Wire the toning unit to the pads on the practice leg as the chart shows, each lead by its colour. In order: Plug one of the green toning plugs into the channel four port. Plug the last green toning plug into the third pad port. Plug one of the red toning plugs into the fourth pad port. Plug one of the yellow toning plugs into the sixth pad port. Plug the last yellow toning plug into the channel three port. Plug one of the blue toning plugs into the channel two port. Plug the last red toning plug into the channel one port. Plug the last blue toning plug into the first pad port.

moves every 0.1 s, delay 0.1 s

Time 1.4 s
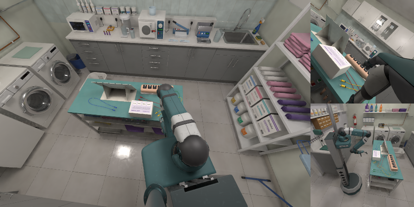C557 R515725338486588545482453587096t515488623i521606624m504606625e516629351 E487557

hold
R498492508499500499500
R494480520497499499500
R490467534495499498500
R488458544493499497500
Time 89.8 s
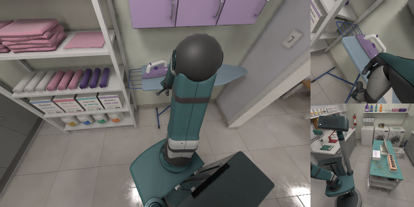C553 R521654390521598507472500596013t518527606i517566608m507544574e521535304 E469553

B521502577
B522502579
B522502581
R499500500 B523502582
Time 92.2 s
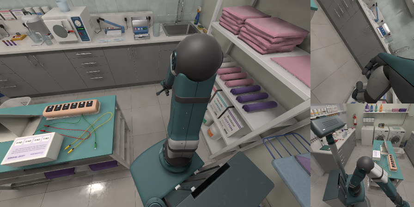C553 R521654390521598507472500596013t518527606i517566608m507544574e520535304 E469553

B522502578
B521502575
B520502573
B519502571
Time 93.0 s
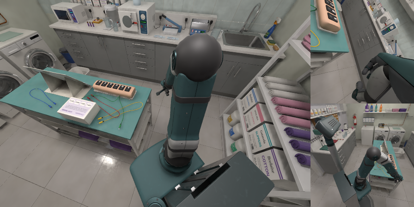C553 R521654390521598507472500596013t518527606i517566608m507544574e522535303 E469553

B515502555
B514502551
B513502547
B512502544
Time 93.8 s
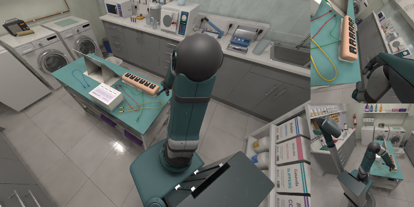C553 R521654390521598507472500596013t518527606i517566608m507544574e522535303 E469553

B506502525
R500500500 B506502521
B504502516
R501500500 B503502512
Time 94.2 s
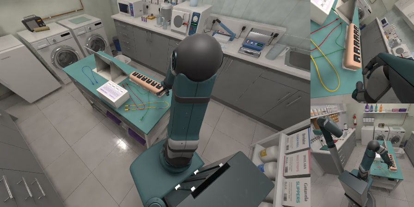C553 R521654390521598507472500596013t518527606i517566608m507544574e522535303 E469553

B501502509
hold
hold
hold
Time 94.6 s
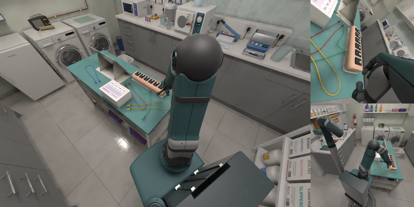C553 R522654390521598507472500596013t518527606i517566608m507544574e522535303 E469553

R489511494500496499500 B500500500
R478523487501491498500
R467533481501487497500
R460538478502484497500
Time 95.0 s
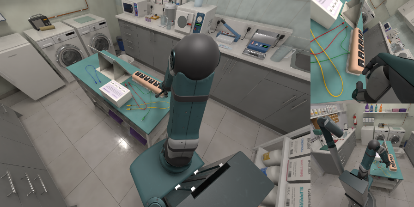C553 R516660387523597509464500593013t518527606i517566608m507544574e520536307 E469553

R456540474502483497500
R455541472502482497500
R454540472502481497500
R455539472502481497500
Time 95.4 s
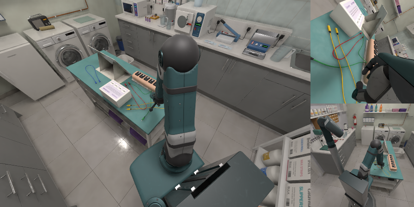C553 R499676377524595517443500582013t518527606i517566608m507544574e511543320 E469553

R458536474502482497500
R463533477502484498500
R469526481502487499500
R476519485501490499500
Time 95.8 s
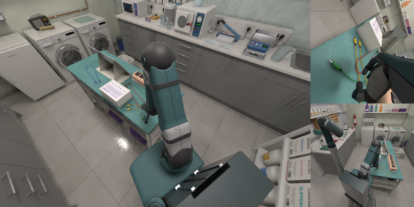C553 R483691367523594527424500565013t518527606i517566608m507544574e499553330 E469553

R486510490
hold
hold
hold
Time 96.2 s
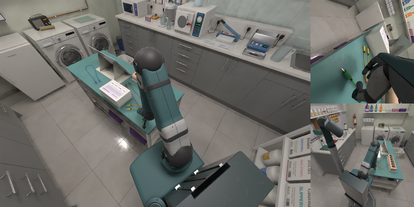C553 R480694365522593528421501561013t518527606i517566608m507544574e495555331 E469553

hold
hold
R498508500501499500500
R497516499
R497520499500499500500
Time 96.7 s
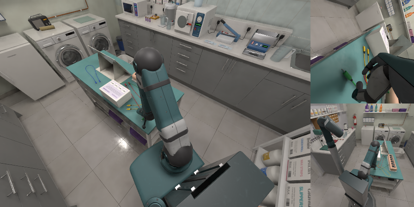C553 R479697365522593529420500560013t518527606i517566608m507544574e494558333 E469553

R498518500
R499515499
R499512499
R499510499
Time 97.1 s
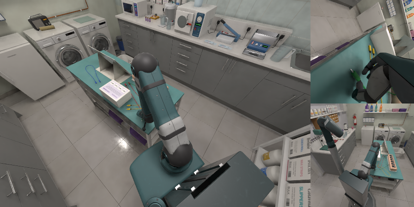C553 R478703365522593529420500560013t518527606i517566608m507544574e491565338 E469553

R500508499
hold
Ri500501501
hold
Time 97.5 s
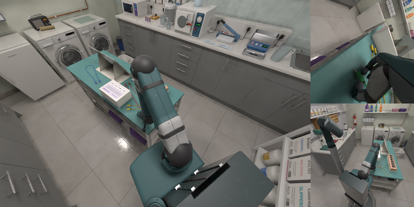C553 R478705365521593529420499560012t517527606i518566607m507544574e490566339 E469553

hold
R501502499t500505500i500496501
R501501499
hold
R501501500t500502500i500496501
R501501500i500496501
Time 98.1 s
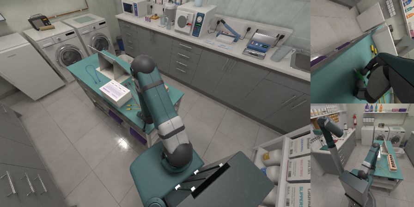C553 R478705365521593529420500560006t517532606i518562607m507544574e490566339 E469553

Rt500498501i500496501
Rt500496500i500496500
Rt500497500i500496500
Ri500496501
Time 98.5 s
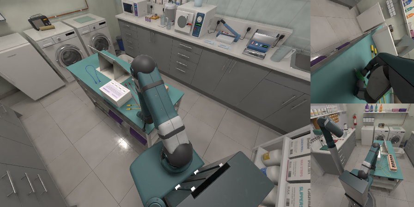C553 R478705365521593529420500560005t517530606i518557607m507544574e490566339 E469553

Ri500496501
Ri500496501
R501501499t500501500i500499500
Rt501505498i501498498m500500498
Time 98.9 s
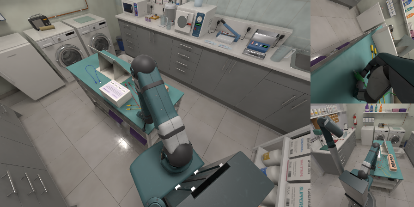C553 R478704365521593529420500560004t517529606i519553608m507544574e490566339 E469553

Rt501508497i501495496m500500497
Rt501508497i501493496m500500497
Rt500507497i501492496m500500497
Rm500500497
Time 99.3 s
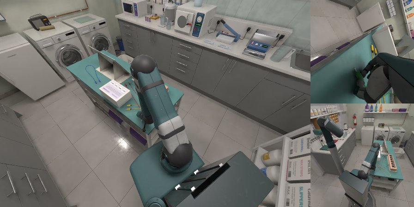C553 R478704364521593529420500560001t518533606i519555607m507544571e490566339 E469553

Rm500500497
Rm500500497
hold
R501501501497505503500m500500497
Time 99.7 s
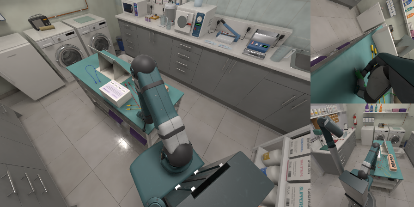C553 R478704364521593529420500560001t518534606i519555608m507544567e490566339 E469553

R501501501491514508500
R502501501487522512500m500500497
R502500501486527515500
R503501501488528516500
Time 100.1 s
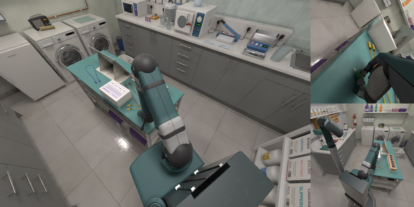C553 R478705364514598513435500576000t518534606i519555608m507544564e492564338 E469553

R502501500489529517500t500504497m500501499
R502501500491529518500t500503498
R502501500493528519500t500504498
R502500500496522515500
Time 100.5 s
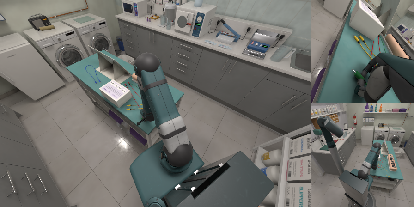C553 R477705363491600497470500596000t518534606i519555608m507545563e494565340 E469553

R501498500498511508500
R501494500
R500489500t500501499i501493497
R500486500t500499499i501495497
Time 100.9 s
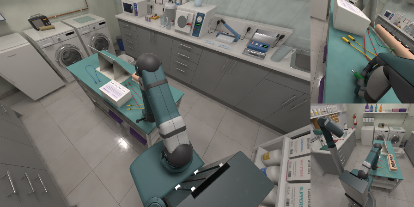C553 R477703363480598496485500599001t517534606i519555608m507545563e495563339 E469553

R500485500i501494497m500500501
R500487500t500500499
Ri501495497
hold
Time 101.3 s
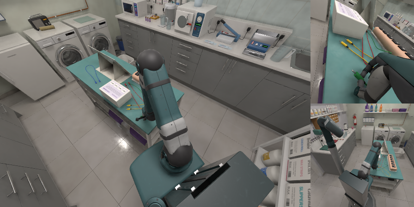C553 R477697363480598496484500599002t517532606i519554608m507545564e497558335 E469553

hold
R505497503500495495500t500502499i501495497
R511495506501488488500t500504498i501494496
R516494508500482483500
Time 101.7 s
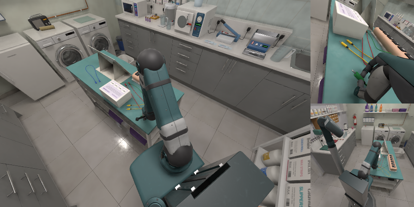C553 R480697364488599496477501597002t517533606i519554608m507545564e499557334 E469553

R518495508500479481500m500500499
R521495508499477480500i501492495
R523495508499476480500t500502498
R527495508499476481500
